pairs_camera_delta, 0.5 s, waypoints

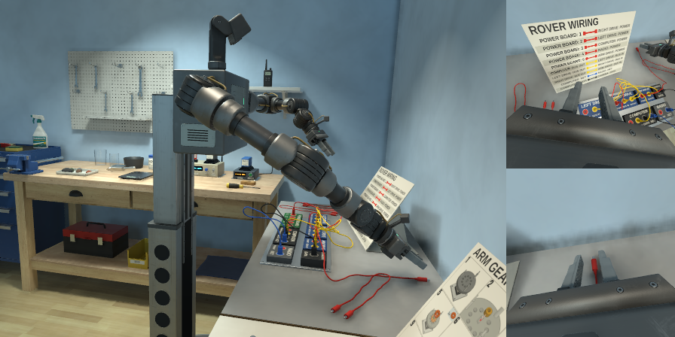R 514 289 1102, 79 61 0, -12 16 -98, 29. L 346 -70 1606, 55 78 -29, -59 11 -80, 32. Base. Camera 513, 3 -99 -16

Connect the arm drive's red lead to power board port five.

R: position x=+3 y=+49 z=+7 rotation rx=-0.2 ry=+0.6 rz=+0.5 grip=+10 | L: position x=+0 y=+0 z=+0 | base forward=+0 left=+0 turn_left=+0.0
